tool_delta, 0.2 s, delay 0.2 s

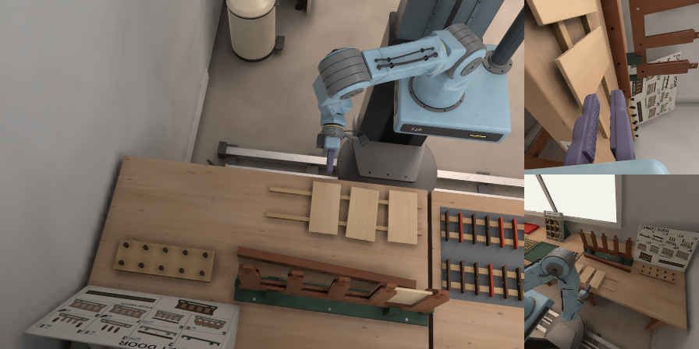R 167 1219 569, -12 20 -97, -3 -98 -20, 13. Base. Camera 1287, -2 91 41, 100 2 0

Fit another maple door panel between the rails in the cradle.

R498479499498500499500 B500500500
